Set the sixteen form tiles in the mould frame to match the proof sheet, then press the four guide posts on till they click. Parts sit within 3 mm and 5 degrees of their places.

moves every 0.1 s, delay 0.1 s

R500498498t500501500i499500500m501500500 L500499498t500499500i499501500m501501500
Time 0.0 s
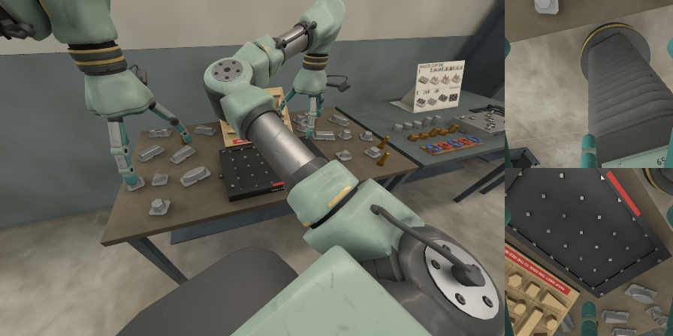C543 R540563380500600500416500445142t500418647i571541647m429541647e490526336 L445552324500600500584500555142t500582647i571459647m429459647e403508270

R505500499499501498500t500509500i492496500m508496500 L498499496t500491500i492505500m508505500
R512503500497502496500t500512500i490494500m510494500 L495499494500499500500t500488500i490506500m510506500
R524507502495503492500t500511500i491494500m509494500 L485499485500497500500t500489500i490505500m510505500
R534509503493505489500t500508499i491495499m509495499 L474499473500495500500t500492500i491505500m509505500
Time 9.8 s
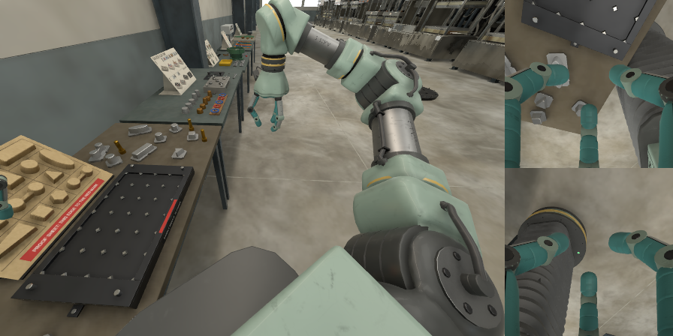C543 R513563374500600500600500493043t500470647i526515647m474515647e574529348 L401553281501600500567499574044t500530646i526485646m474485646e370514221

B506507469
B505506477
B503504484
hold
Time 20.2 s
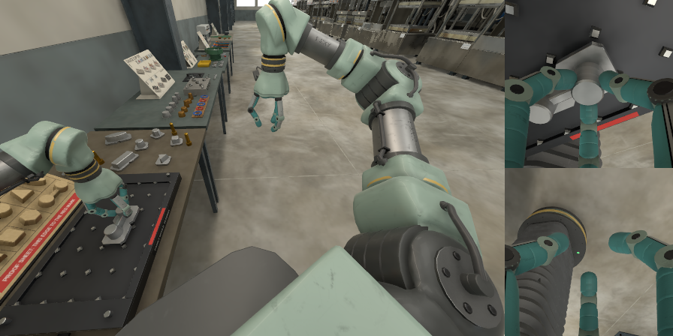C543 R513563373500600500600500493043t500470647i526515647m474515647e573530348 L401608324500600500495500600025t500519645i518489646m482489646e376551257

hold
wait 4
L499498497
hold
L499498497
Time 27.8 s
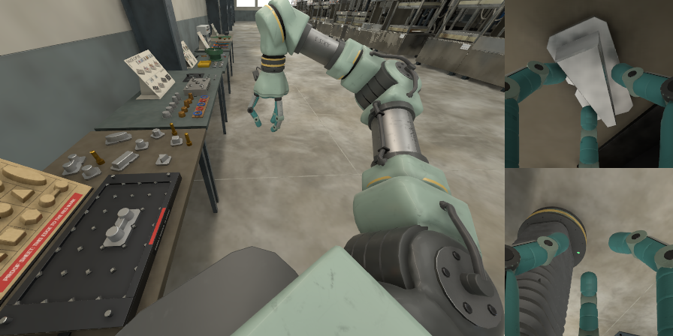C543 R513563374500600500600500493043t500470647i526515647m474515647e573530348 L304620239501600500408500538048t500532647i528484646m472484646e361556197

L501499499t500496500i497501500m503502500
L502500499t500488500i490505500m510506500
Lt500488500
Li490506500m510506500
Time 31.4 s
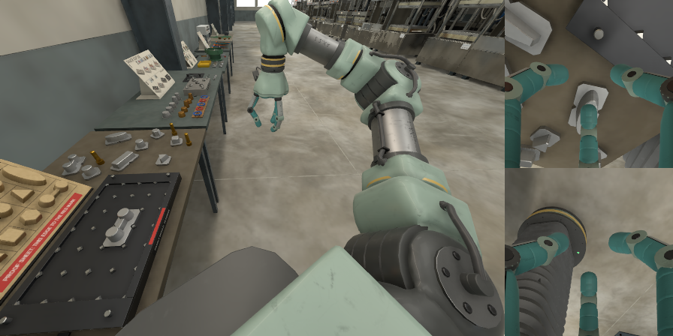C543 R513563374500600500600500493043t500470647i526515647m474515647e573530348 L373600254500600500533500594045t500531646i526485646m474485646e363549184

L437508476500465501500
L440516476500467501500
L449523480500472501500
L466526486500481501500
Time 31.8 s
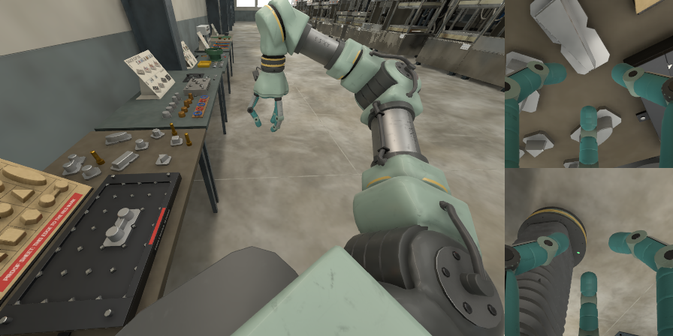C543 R513563374500600500600500493043t500470647i526515647m474515647e573530349 L350604245501600500490500599049t500532646i528484647m472484646e365550177

L482524493500489501500
L494517497
L499509499
hold
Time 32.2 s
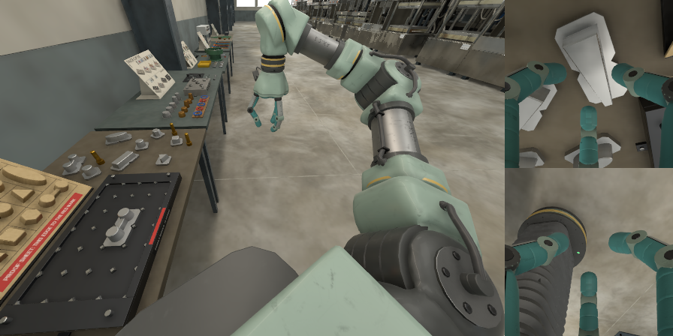C543 R513563374500600500600500493043t500470647i526515647m474515647e573530348 L343612242500600500476500597049t500532646i528484647m472484646e365552175

hold
hold
L502502500
L502505500
L502513500
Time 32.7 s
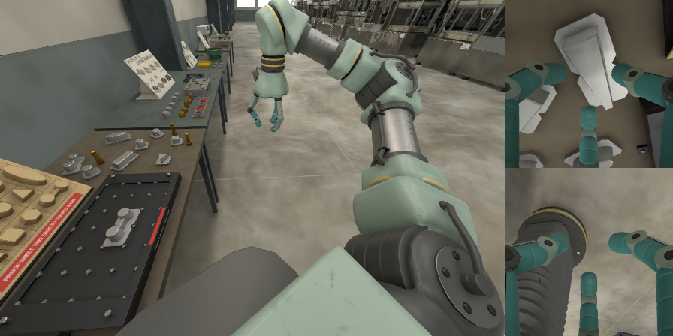C543 R513563374500600500600500493043t500470647i526515647m474515647e573530348 L343613242500600500476500597049t500532646i528484647m472484646e365553175

L502518500
L502517500
L501512500
hold
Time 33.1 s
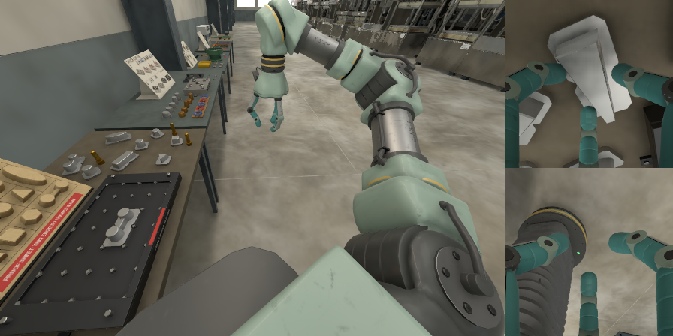C543 R513563374500600500600500493043t500470647i526515647m474515647e573530348 L343619243500600500476500597049t500532646i528484647m472484646e365554176

hold
L501499499
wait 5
L501499499
hold
hold
L500499499500499500500t500492500i493504500m506504500
L500499498t500489500i490506500m509506500
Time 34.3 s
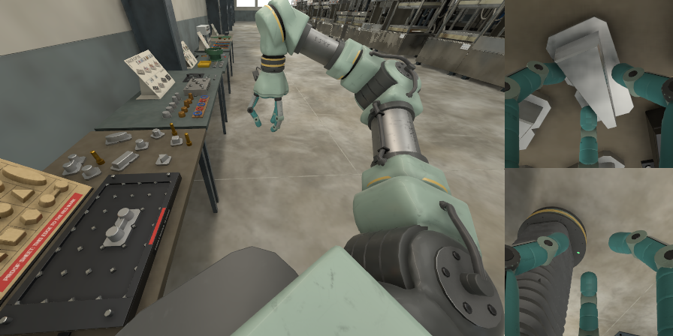C543 R513563374500600500600500493043t500470647i526515647m474515647e573530348 L343620242500600500476500597049t500532646i528484647m472484646e365554176

Lt500489500i490506500m509506500
L501499499t500499500i495503500m502501500
Lt500488494i488509493m511508494
Lt500476488i476517483m524516484
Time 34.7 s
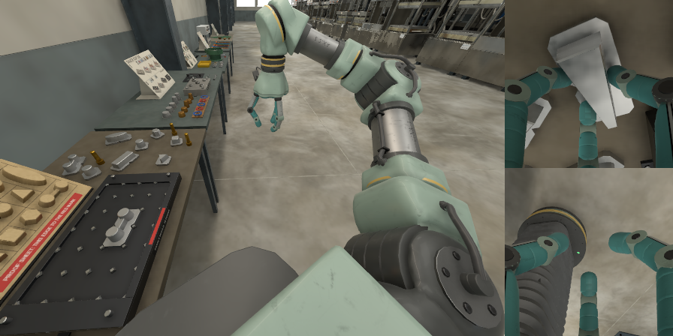C543 R513563374500600500600500493043t500470647i526515647m474515647e573530348 L343620242500600500475500597036t500527648i520486648m479486647e365554175

Lt500468482i469521475m532521476
Lt500468482i477520481m523519481
L501495500t500465480i487521487m513521487
L501491500t500467482i489522489m511521489
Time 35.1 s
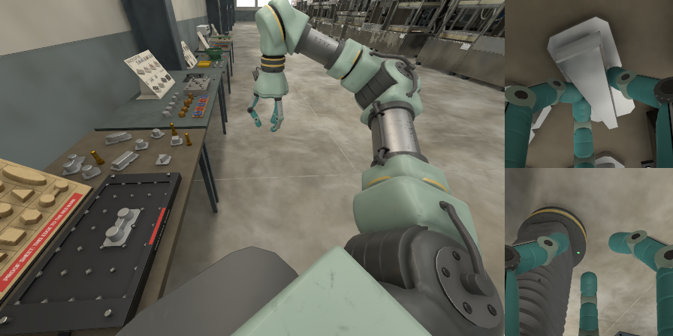C543 R513563374500600500600500493043t500470647i526515647m474515647e573530348 L343621242500600500476500597019t500526646i506488640m494488640e365554175

L503479500500501500500i490523488m511522488
L509467501500504500500
L522455505501512500500i492524488m510523488
L537452510500522500500
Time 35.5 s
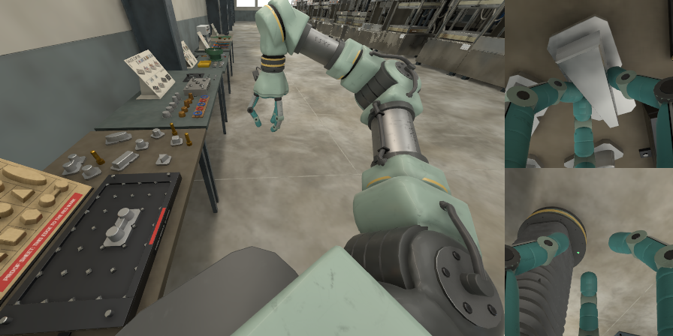C543 R513563374500600500600500493043t500470647i526515647m474515647e574530348 L345613242500600500478500598018t500526646i505489641m494489641e366553175

L552459516500531500500t500467481i494525489m508523488
L561471522500537500500m507524488
L565484528500540500500i495525490m506524489e492492529
L564492532500541500500
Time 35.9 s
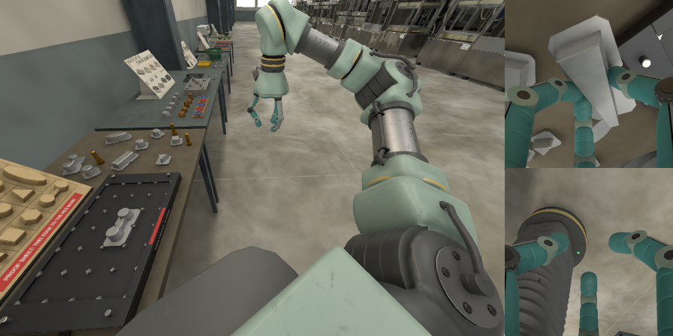C543 R513563374500600500600500493043t500470647i526515647m474515647e573530349 L362601249500600500517500599018t500527646i505489641m494490641e365550177

L561496537500541500500t500465480i497525490m505524489
L559498541500541499500i498526491m504524490
L555498545500541499500i499526491m503524490
L552498548500541499500
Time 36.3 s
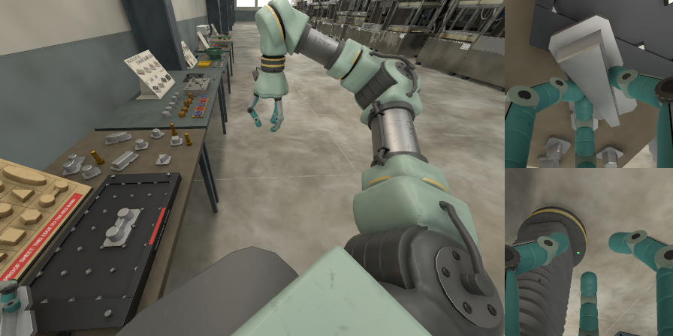C543 R513563374500600500600500493043t500470647i526515647m474515647e573530348 L384600262499600500563500577018t500527647i505490642m493490642e361548193

L544498547500537500500t500465479i500526491m502525490
L536498542501532500500
L524498529501522500500
L514498516501513499500
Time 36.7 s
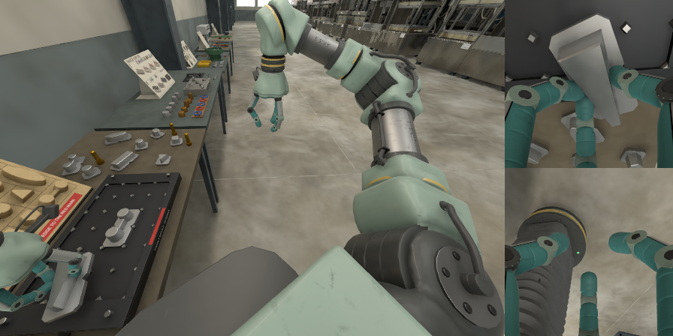C543 R513563374500600500600500493043t500470647i526515647m474515647e573530348 L399600278499600500591501542018t500528647i506491642m493491642e361546217

L505497506
hold
Lt500463479i501525492m502524491
hold
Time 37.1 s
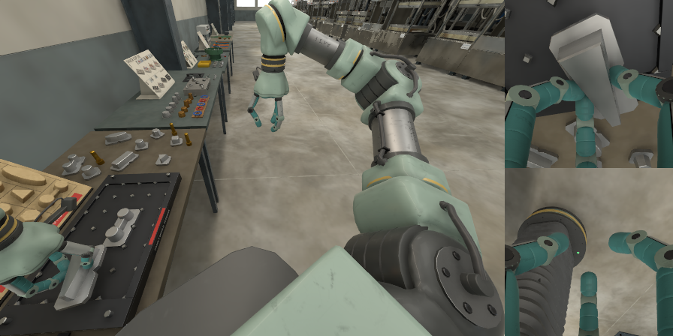C543 R513563374500600500600500493043t500470647i526515647m474515647e573530348 L402600282500600500594500535018t500528647i506491642m493491642e362546223

hold
L501498499
B500500501
B502496509
B506490524
Lt500463477i502525492 B511483541
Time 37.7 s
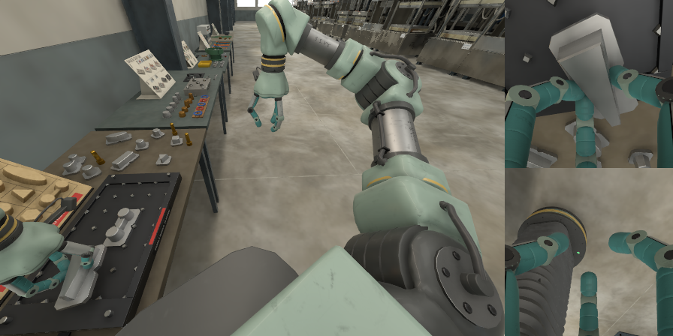C543 R513563374500600500600500492043t500470647i526515647m474515647e573530348 L402600282500600500594500535018t500528647i506491642m493491642e362546224

B514478555
B517474565
B519472571
B519472572
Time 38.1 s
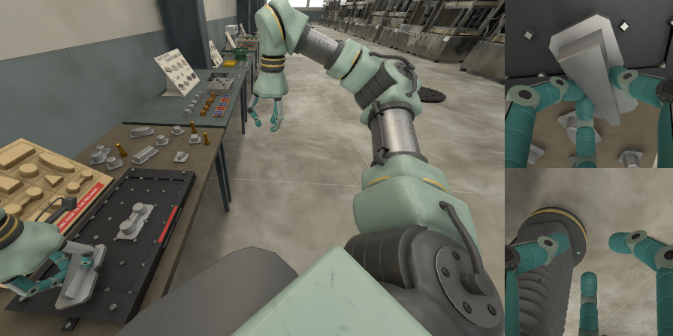C543 R512563374500600500600500493043t500470647i526515647m474515647e573530348 L401600282500600500594500535018t500528646i506490642m493491642e362546224

B518474567
B515477557
B511482544
B507489528
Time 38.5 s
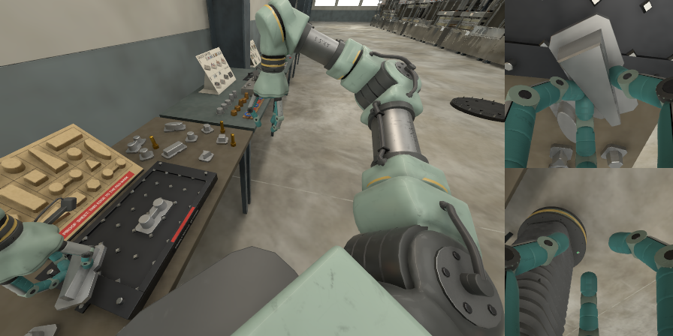C544 R513563373500600500600500493043t500470647i526515647m474515647e573530348 L402600281500600500594500535018t500528646i506490642m493491642e362546223

B503495513
B503495513
B506491526
B511484544
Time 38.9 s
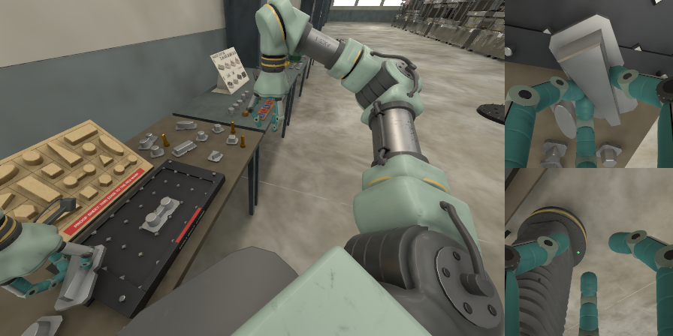C544 R513563373500600500600500493043t500470647i526515647m474515647e573529348 L402600281500600500594500535018t500528646i506490642m493491642e362546222

B515479557
B518475567
B519474571
B519475571
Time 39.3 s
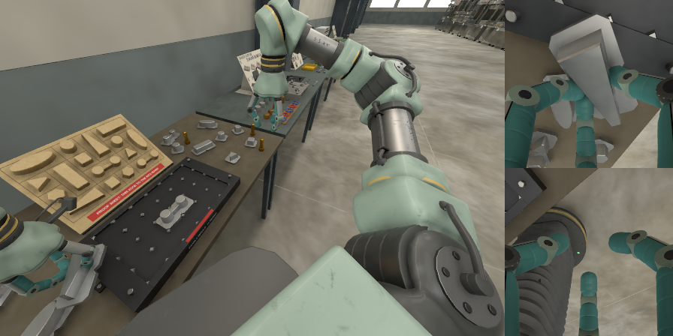C543 R512563374500600500600500492043t500470647i526515647m474515647e571530352 L401600282500600500594500535018t500528646i506490642m493491642e363546222

B517477565
B514480555
B510485541
B506492524
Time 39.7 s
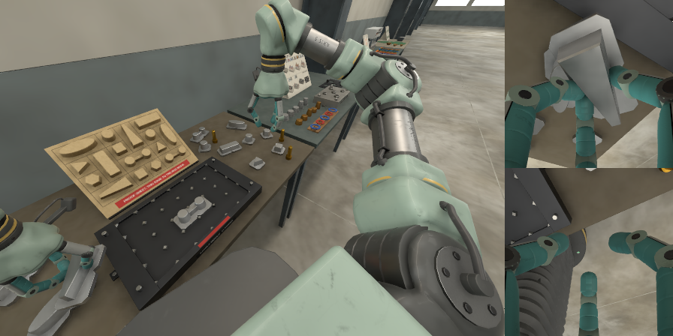C544 R513563373500600500600500493043t500470647i526515647m474515647e573530347 L402600281500600500594500535018t500528646i506490642m493491642e362546223

hold
hold
hold
hold
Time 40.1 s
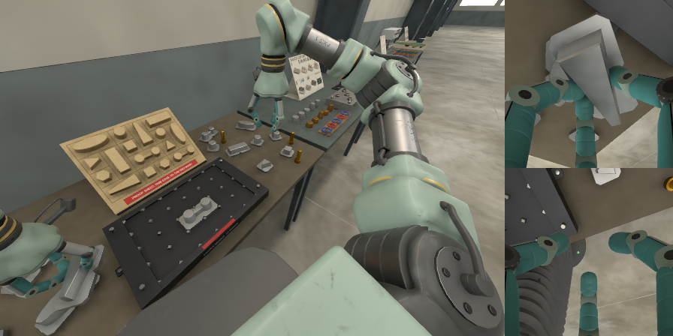C543 R513563373500600500600500493043t500470647i526515647m474515647e573529348 L402600281500600500594500535018t500528646i506490642m493491642e362546223

hold
R501502500t500504500i497498500m503498500 L504498501500502500500
R501505499t500504499i495497499m505497499 L509498502500506500500
R501515501t500514495i483490493m517490493 L523498507500514501500
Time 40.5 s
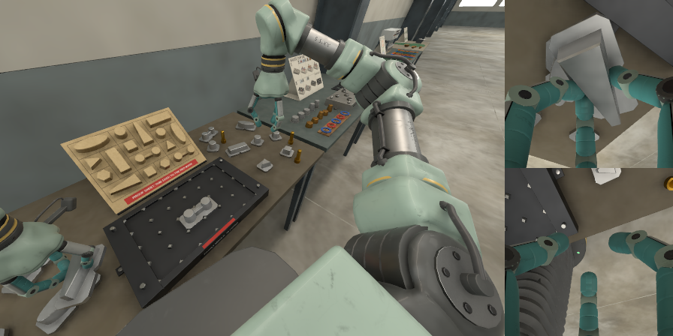C543 R513563374500600500600500493042t500471647i525515647m475515647e573530348 L402600282500600500594500535018t500528646i506490642m493491642e362546223

R501526504500501500500t500502499i497499499m503499499 L537497513500523501500
R502538511500503500500t500511496i487493494m513493494 L551497519500532501500
R504546518500504500500t500495503i506504504m494504504 L560497523501537501500
R505550523500505500500 L564498524501540501500
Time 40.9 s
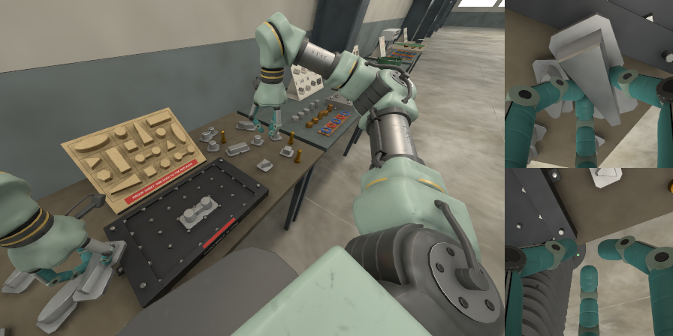C543 R513572376501600500600499491022t500479644i516509643m484509643e574535349 L413600286499600500599501510018t500528646i506490642m493491642e365544235

R504551525500505501500 L564500523500540501500
R504550525500505501500i504502501 L560505521500538501500
R503549524501505500500 L553511518500534501500
R503544522501505500500m499500500 L538517513500525500500
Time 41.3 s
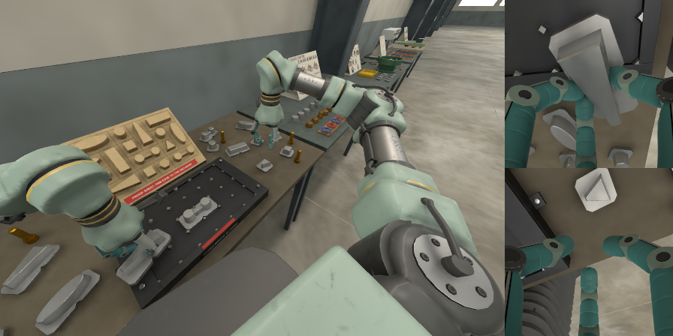C543 R514591384500600499599500485032t500475647i520512647m480512647e574545350 L436601294497600501592503462018t500528646i506490642m493491642e377541258

R501537518501504500500 L523520508500515500500
R501524512 L509516502500507500500
R500513506501502500500 L503510500
hold
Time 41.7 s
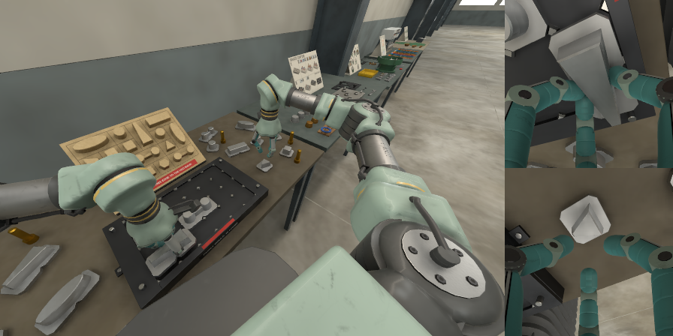C544 R515606392500600499598500480033t500475647i521512646m479512647e572553351 L446608298497600501580503441018t500528646i506490642m493491642e385544267

hold
hold
hold
hold
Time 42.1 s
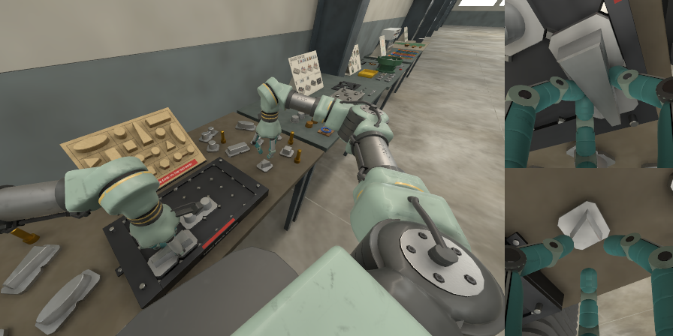C543 R515607393500600500598500479033t500475647i521512646m479512647e572554351 L446609299497600502580503440018t500528646i506490642m493491642e385545268

R499498498 L499498498
R499497497 L498498497
Le499505499
L499498498
hold
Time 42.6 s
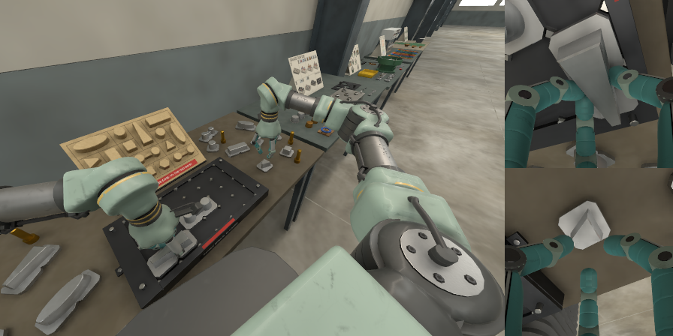C543 R515607392500600500598500479033t500475647i521512646m479512647e572553351 L446609298497600502580503440018t500528646i506490642m493491642e384545268

hold
hold
R499501498500499500500 L500499498
R499505498 L500500498
R498514498 L500502498
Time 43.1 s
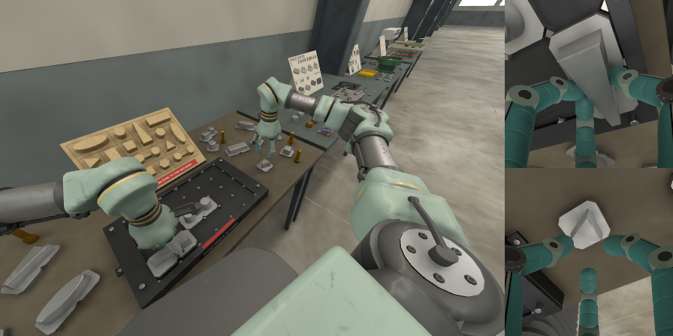C543 R515607392500600500598500479033t500475647i521512646m479512647e572554351 L446609298497600502580503440018t500528646i506490642m493491642e384546268

R498521499500499500500 L500504499
R499526499 L500505499
R499526499 L500506498
R500520498 L500505498499500500500
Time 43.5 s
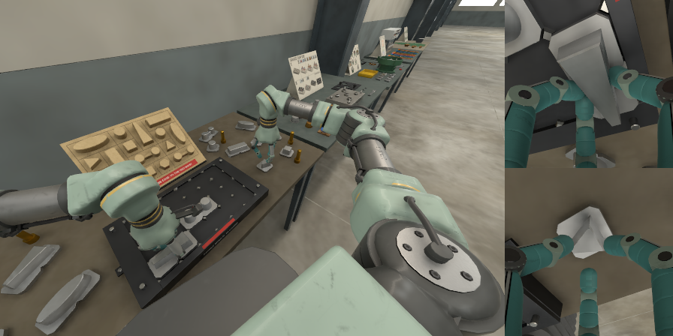C543 R514614392500600500598500480033t500475647i521512646m479512647e572557351 L446611298497600501580503440018t500528646i506490642m493491642e384548268

R500513498 L500503497
R500505498 L500501498
hold
hold
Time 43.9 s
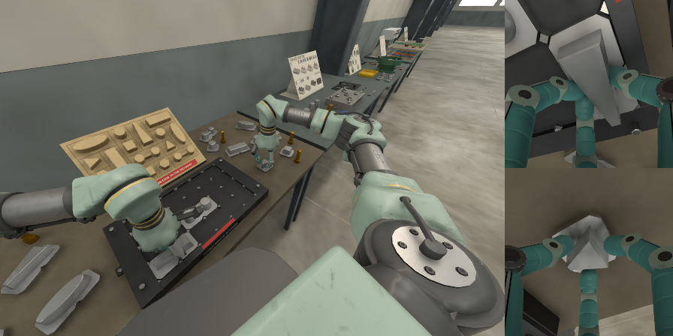C543 R514620392500600500598500481033t500475647i521512646m479512647e572560351 L446613298497600501580503440018t500528646i506490642m493491642e385549268

R499500499t500505500i497498500m504498500 Lt500471485i500518495m503517494
R499501499i491495500m505497500 L500499498t500489496i499504499m502505498
Rt500506500 L500495498t500501500i501500500m499500500
Rt500506500i496497500m505497500 L500490498t500502500i502499500m498499500
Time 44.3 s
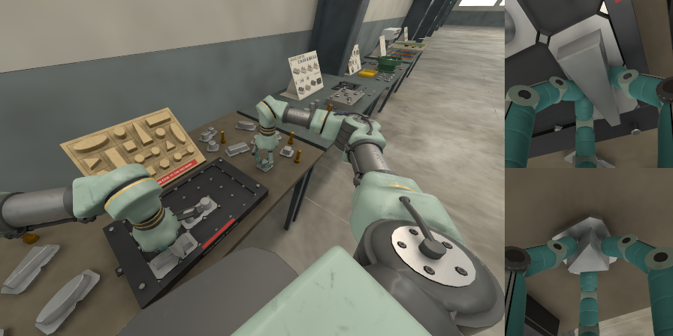C543 R514621392500600500598500481025t500479647i517510647m482510647e571561351 L446613298497600501580503440019t500528646i506490642m493490642e385549268

Rt500506500i501500500m501500500 L499480499501499500500t500503500i503499500m497499500
R500498498t500511495i486492492m515492492 L497473499501496500500t500504500i504499500m496498500
R500496498500501500500t500520488i473484481m527485482 L490474498501489500500t500506500i514495503m487495503
R499492497500502500500t500517490i475486484m524485484 L481481497500480499500t500502500i516496504m485495504
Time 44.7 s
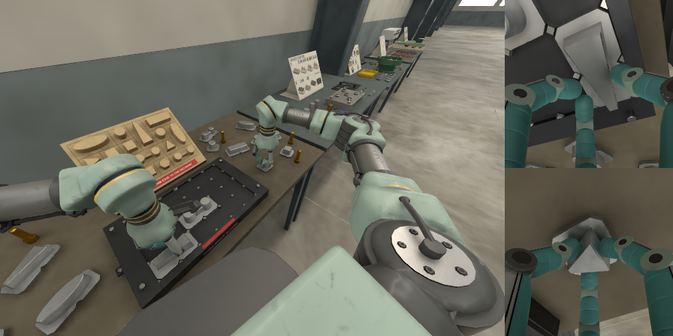C543 R514621392500600500598500481020t500483647i515509647m484510647e571561351 L446606298497600501582503442026t500532646i510488642m489489642e384545268

R493480491500507500500t500515491i477487486m522486486e495497502 L472490497500470499500t500498500i514496503m487496503
R487469484500513500500t500517490i475486484m524485484 L465495496501464499500t500497500i509498502m492498502
R478461474500522500500t500519490i474486483m526485483 L462499496501460500500m495499501
R472459466500530500500t500522487i471484479m530483479 L462499496501459500500i503500501
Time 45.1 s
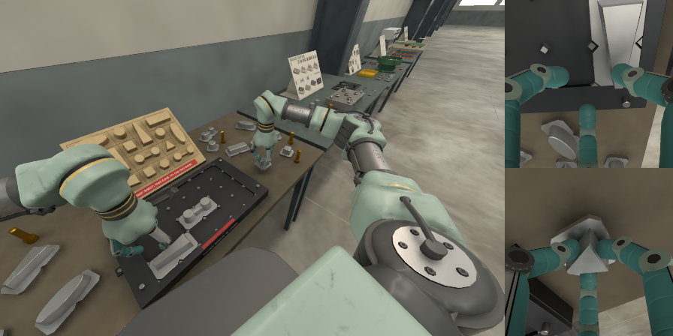C544 R511614389500600500595500470019t500483646i514508646m484509646e571560351 L435603297498600501597502476045t500532646i525484646m475484646e379544260

R467467460500536500500t500525485i468482475m533482475 L462499496501458500500
R465477458500539500500t500528483i465480471m536480471 L462499496501458500500e483512473
R464489457500539500500 L461499496501458500500
R464495457500539500500t500527483i465481471 L462499496501458499500
